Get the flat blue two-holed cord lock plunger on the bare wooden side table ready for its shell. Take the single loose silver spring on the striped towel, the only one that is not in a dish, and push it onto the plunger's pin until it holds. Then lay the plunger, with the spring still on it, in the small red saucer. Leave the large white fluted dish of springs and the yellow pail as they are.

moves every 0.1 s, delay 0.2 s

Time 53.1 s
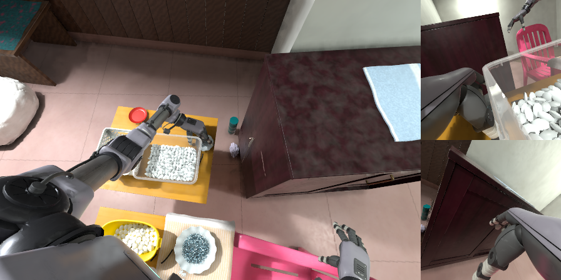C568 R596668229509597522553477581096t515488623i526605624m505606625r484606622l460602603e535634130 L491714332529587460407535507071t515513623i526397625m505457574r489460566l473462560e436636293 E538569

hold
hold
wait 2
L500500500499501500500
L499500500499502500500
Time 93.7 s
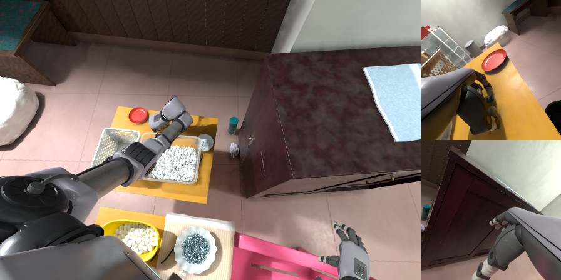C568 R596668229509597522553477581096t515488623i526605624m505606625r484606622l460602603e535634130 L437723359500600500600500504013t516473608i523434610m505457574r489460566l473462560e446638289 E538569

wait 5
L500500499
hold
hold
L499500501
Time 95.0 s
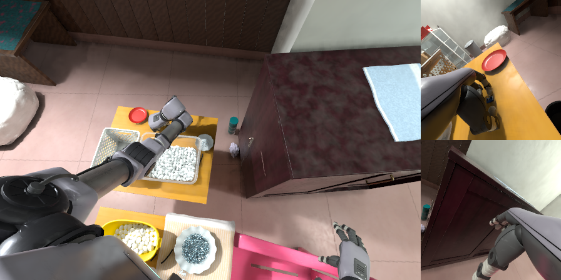C568 R596668229509597522553477581096t515488623i526605624m505606625r484606622l460602603e535634130 L437723359500600500600500504013t516473608i523434610m505457574r489460566l473462560e446638289 E538569

L496501497500497500500
L499500497500496500500
L499500498500496500500
L500500499
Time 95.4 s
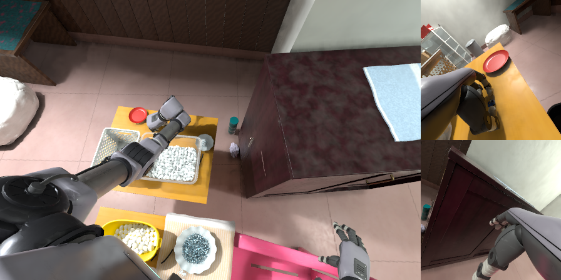C568 R596668229509597522553477581096t515488623i526605624m505606625r484606622l460602603e535634130 L435723359500600500600500506013t516473608i523434610m505457574r489460566l473462560e445638289 E538569

hold
hold
hold
hold
L499500499500496500500
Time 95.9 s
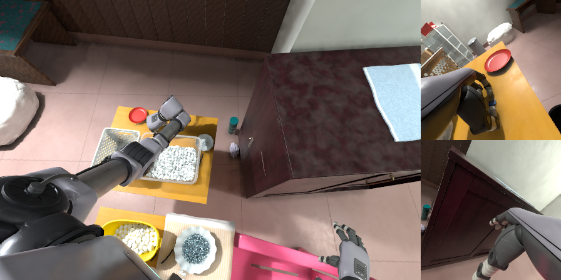C568 R596668229509597522553477581096t515488623i526605624m505606625r484606622l460602603e535634130 L435723358500600500600500509013t516473608i523434610m505457574r489460566l473462560e445638289 E538569

L499500499500493500500
L500500500500494500500
hold
hold
hold
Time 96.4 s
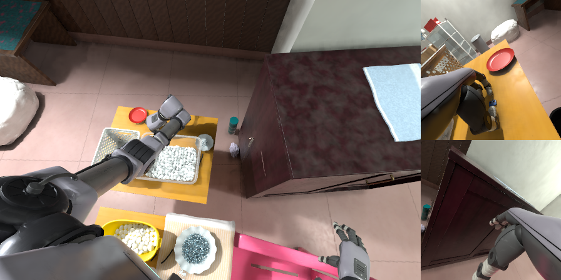C568 R596668229509597522553477581096t515488623i526605624m505606625r484606622l460602603e535634130 L434723358500600500599500516013t516473608i523434610m505457574r489460566l473462560e446637291 E538569

Lt500496500i500504500
Lt500495500i500505500
Li500505500
Li500505500
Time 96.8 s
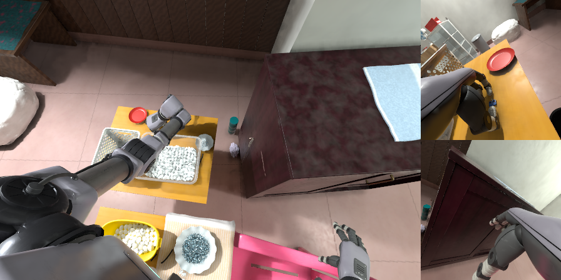C568 R596668229509597522553477581096t515488623i526605624m505606625r484606622l460602603e535634130 L434723358500600500599500516012t516473608i523435610m505457574r489460566l473462560e446637291 E538569

Lt500498500i500504500
hold
Lt500497500
Lt500501499i500502499
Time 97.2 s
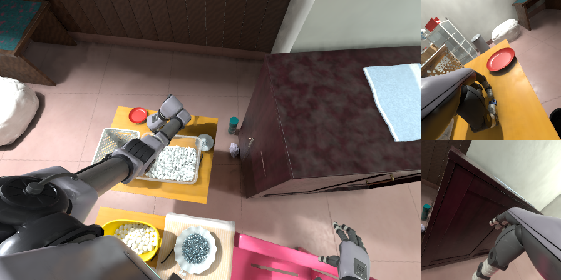C568 R596668229509597522553477581096t515488623i526605624m505606625r484606622l460602603e535634130 L434723358500600500599500516004t516468608i522441610m505457574r489460566l473462560e446637291 E538569

Lt500498499i500504498m500500498r500500498l500500498
Lm500500497r500500497
Lt501496499i500504499m500500497r500500497l500500497
Lt501496499m500500497r500500497
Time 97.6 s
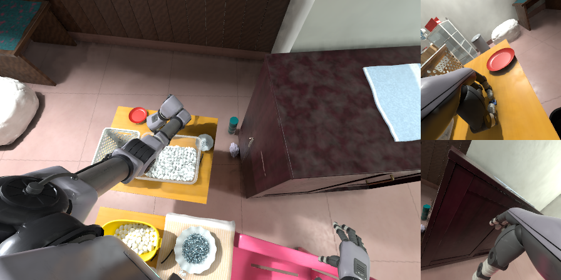C568 R596668229509597522553477581096t515488623i526605624m505606625r484606622l460602603e535634130 L434723358500600500599500516003t516468608i522443609m505457574r489460566l473462559e446637291 E538569

Li500504498m500500497r500500497l500500498
Lt500497500i500499500m500500504r500500503l500500503
Li500498500
hold
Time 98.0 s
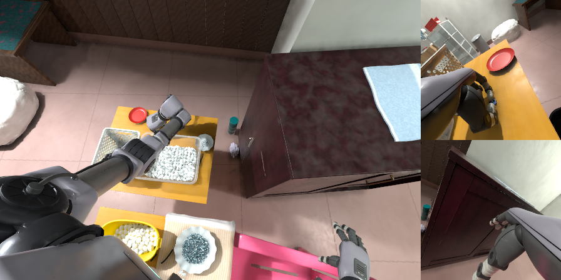C568 R596668229509597522553477581096t515488623i526605624m505606625r484606622l460602603e535634130 L434723358500600500599500516002t516467608i522444610m505456570r489460562l473462556e446637291 E538569

hold
Lt500498501
hold
hold
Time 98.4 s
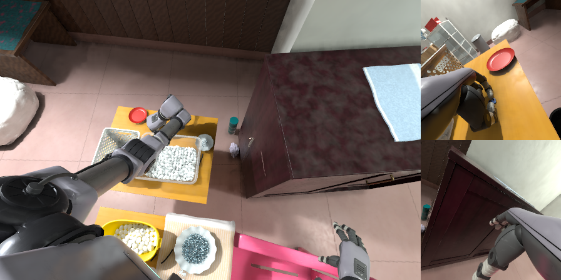C568 R596668229509597522553477581096t515488623i526605624m505606625r484606622l460602603e535634130 L434723358500600500599500516001t516465608i522442610m505456574r489460566l473462560e446637291 E538569

hold
Lt500499499i500502499
Lt500498499i500503499m500500498r500500499l500500498
Lm500500497r500500498
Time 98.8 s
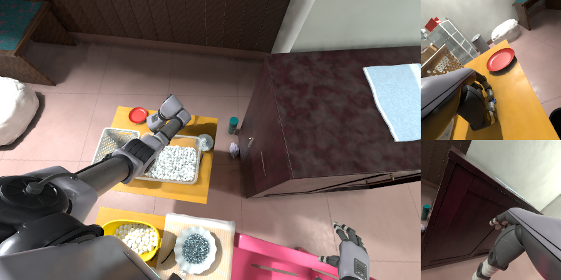C568 R596668229509597522553477581096t515488623i526605624m505606625r484606622l460602603e535634130 L434723358500600500599500516000t515464609i522441610m505456574r489460566l473462560e446637291 E538569

Lm500500497r500500497l500500497
L500500499m500500497
Lr500499498
hold
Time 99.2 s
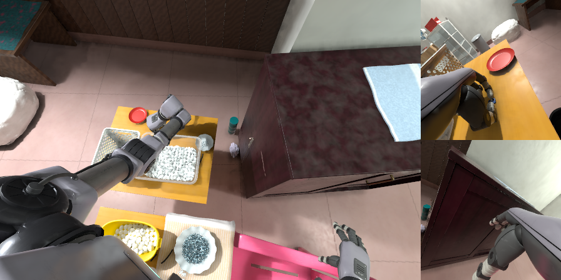C568 R596668229509597522553477581096t515488623i526605624m505606625r484606622l460602603e535634130 L434723358500600500599500516000t515464609i522441610m505456572r489460564l473462558e446637291 E538569

L500500500t501498499
hold
hold
hold
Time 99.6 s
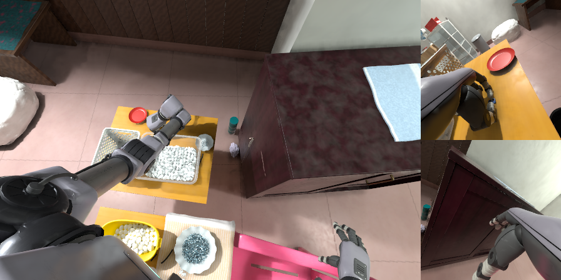C568 R596668229509597522553477581096t515488623i526605624m505606625r484606622l460602603e535634130 L434723358500600500599500516000t515464609i522441610m505456570r489459562l473462556e446637291 E538569

hold
hold
L500499500
L500498500
L500496500
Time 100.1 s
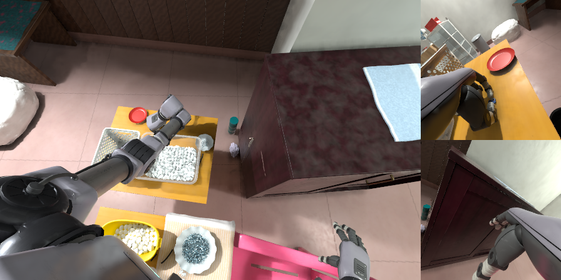C568 R596668229509597522553477581096t515488623i526605624m505606625r484606622l460602603e535634130 L434723358500600500599500516000t515464609i522441610m505456570r489459562l473462556e446637291 E538569

L500494500
L500492500
L500491500
L500491500
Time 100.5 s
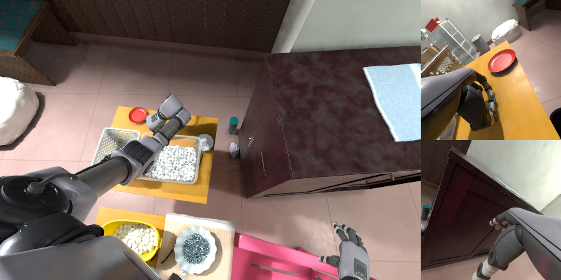C568 R596668229509597522553477581096t515488623i526605624m505606625r484606622l460602603e535634130 L434721358500600500599500516000t515464609i522441610m505456570r489459562l473462556e445638290 E538569

L500492500
hold
hold
hold
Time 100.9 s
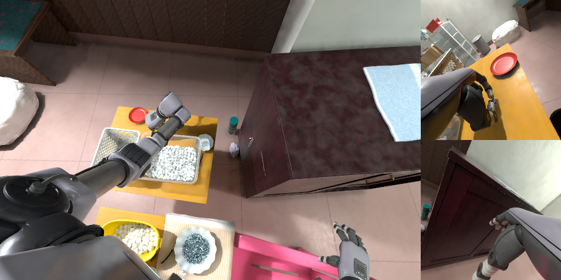C568 R596668229509597522553477581096t515488623i526605624m505606625r484606622l460602603e535634130 L434718358500600500599500516000t515464609i522441610m505456570r489459562l473462556e442639288 E538569

L498499501500501500500
L496498502500502500500
L489498505500505500500
L481498509500509500500
L471498514500514500500
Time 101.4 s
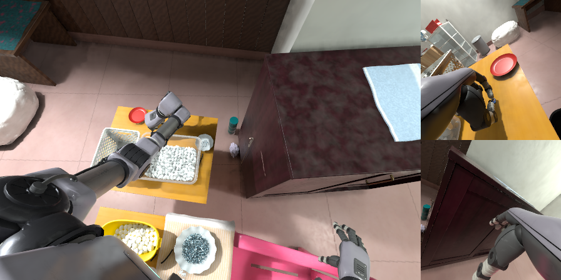C568 R596668229509597522553477581096t515488623i526605624m505606625r484606622l460602603e535634130 L434718358500600500599500515000t515464609i522441610m505456570r489459562l473462556e442639288 E538569

L465498517500517500500
L461500519500518500500
L461501520501519500500
L463502518501518500500
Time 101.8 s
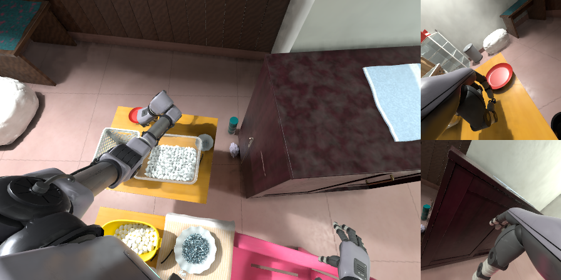C568 R596668229509597522553477581096t515488623i526605624m505606625r484606622l460602603e535634130 L423717363500600499600500497000t515464609i522441610m505456570r489459562l473462556e434639287 E538569

L468502516500516500500
L475502512500512500500
L483502509501509500500
L491501504
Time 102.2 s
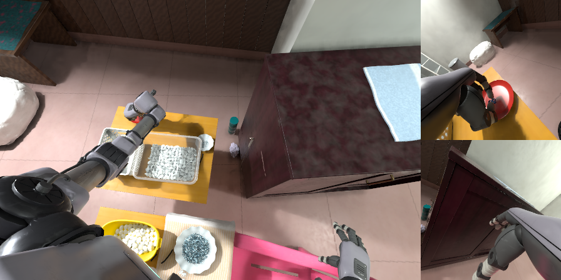C568 R596668229509597522553477581096t515488623i526605624m505606625r484606622l460602603e536634130 L408718371500600499596500472000t515464609i522441610m505456570r489459562l473462556e424637288 E538569

hold
L500500500500500500500
L501500500
hold
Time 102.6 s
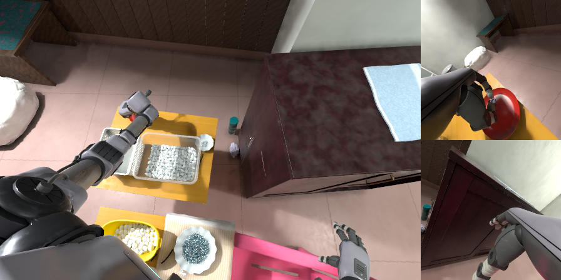C568 R596668229509597522553477581096t515488623i526605624m505606625r484606622l460602603e535634130 L404718373500600500593500465000t515464609i522441610m505456570r489459562l473462556e421636289 E538569

L500502500
L500504499
L501506500
L501506500
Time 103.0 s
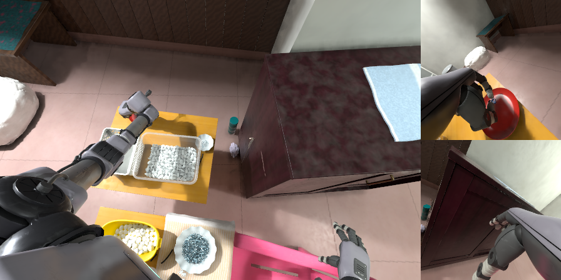C568 R596668229509597522553477581096t515488623i526605624m505606625r484606622l460602603e535634130 L404718373500600500593500464000t515464609i522441610m505456570r489459562l473462556e421636289 E538569

L500506500
L499505500
L500504500
L500503500
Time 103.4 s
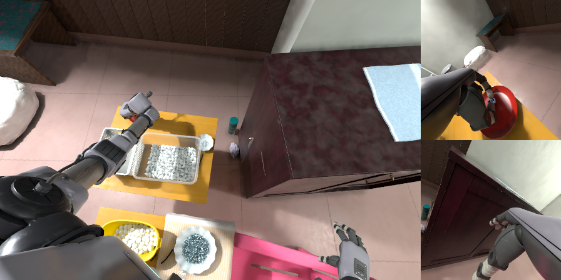C568 R596668229509597522553477581096t515488623i526605624m505606625r484606622l460602603e535634130 L404721373500600500593500465000t515464609i522441610m505456570r489459562l473462556e423636290 E538569

L500502500
hold
L500501500
hold
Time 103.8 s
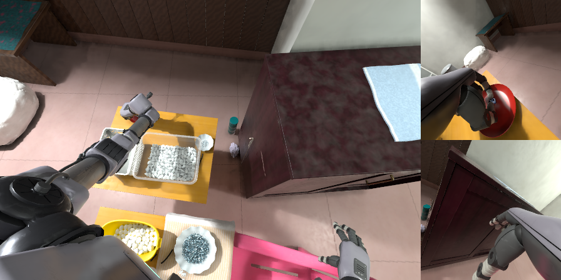C568 R596668229509597522553477581096t515488623i526605624m505606625r484606622l460602603e535634130 L404722373500600500594500465000t515464609i522442610m505456570r489459562l473462556e425636291 E538569

hold
hold
Lt500499499i500501499
Lt500499500i500501500
Lt500501500i500499500
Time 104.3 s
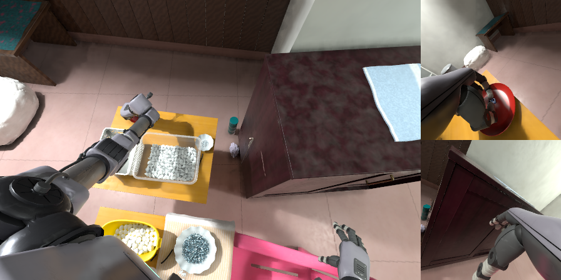C568 R596668229509597522553477581096t515488623i526605624m505606625r484606622l460602603e535634130 L404722373500600500594500465000t515464609i522442610m505456570r489459562l473462556e425636291 E538569

hold
Lt500502500i500498500
Lt500502500i500498500
Lt500505500i500495500
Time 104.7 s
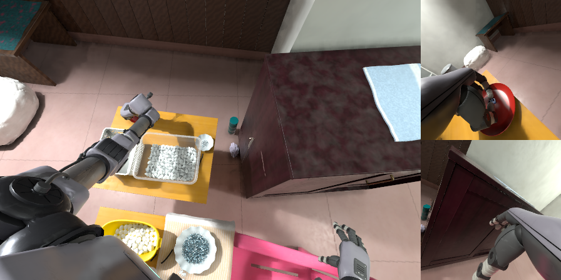C568 R596668229509597522553477581096t515488623i526605624m505606625r484606622l460602603e535634130 L404722373500600500594500465001t515465609i522441610m505456570r489459562l473462556e425636291 E538569

hold
Li500498500m500500501r500500501l500500501
hold
hold
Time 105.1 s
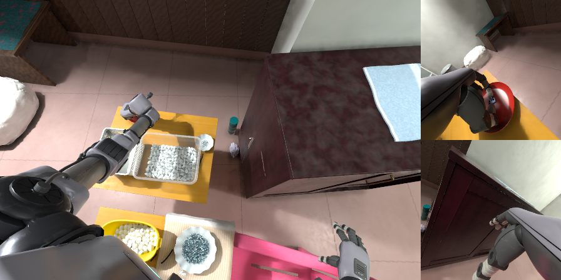C568 R596668229509597522553477581096t515488623i526605624m505606625r484606622l460602603e535634130 L404722373500600500594500465007t515469609i522437610m505456570r489459562l473462556e425636291 E538569

Lm500500502r500501502l500500501
Lm500500503r500501502l500500502
Lr500501502
Lr500500502
L500498500m500500501
L500495500
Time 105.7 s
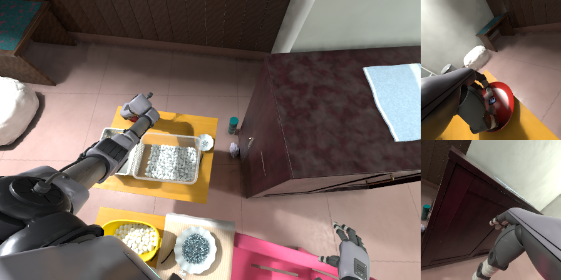C568 R596668229509597522553477581096t515488623i526605624m505606625r484606622l460602603e535634130 L404722373500600500594500465009t515470609i522437610m505456573r489460565l473462559e425636291 E538569

L499486500
L499473500
L499463500
L500458500
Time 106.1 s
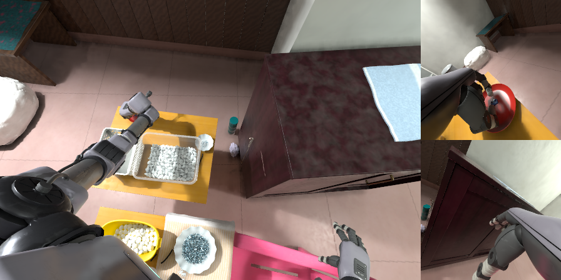C568 R596668229509597522553477581096t515488623i526605624m505606625r484606622l460602603e535634130 L404718373500600500594500465008t515470609i522437610m505457574r489460566l473462559e422636290 E538569

L500462500
L500471500
L500484500
hold
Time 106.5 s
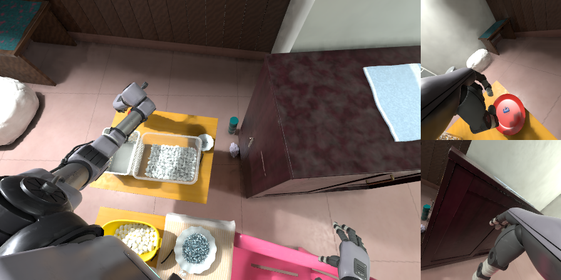C568 R596668229509597522553477581096t515488623i526605624m505606625r484606622l460602603e536634130 L404702373500600500593501464008t515470609i522437610m505456574r489460566l473462559e411635285 E538569

hold
hold
hold
hold
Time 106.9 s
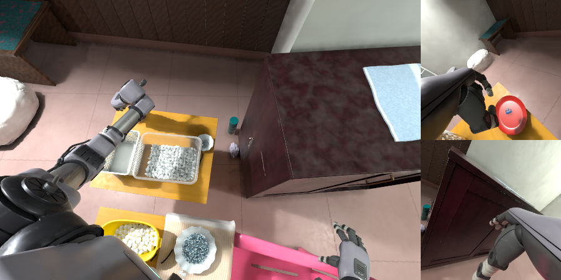C568 R596668229509597522553477581096t515488623i526605624m505606625r484606622l460602603e535634130 L404700373500600500594500465008t515470609i522437610m505456574r489460566l473462559e408634285 E538569

hold
hold
hold
hold
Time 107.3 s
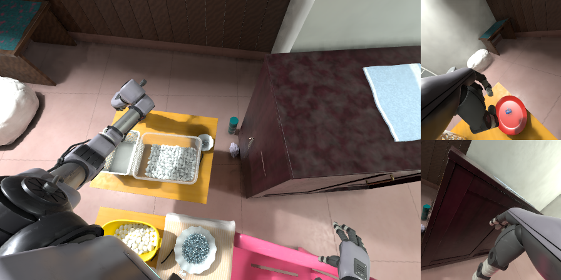C568 R596668229509597522553477581096t515488623i526605624m505606625r484606622l460602603e535634130 L404700373500600500593500465008t515470609i522437610m505456574r489460566l473462559e408634285 E538569

hold
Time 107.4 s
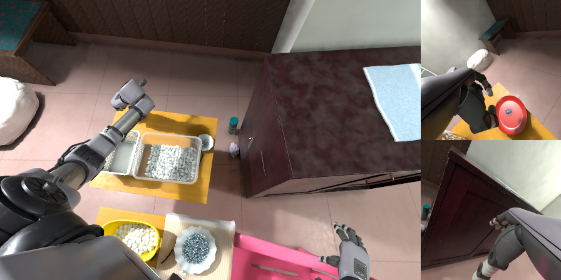C568 R596668229509597522553477581096t515488623i526605624m505606625r484606622l460602603e535634130 L404700373500600500593500465008t515470609i522437610m505456574r489460566l473462559e408634285 E538569

hold
hold
hold
hold
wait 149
done
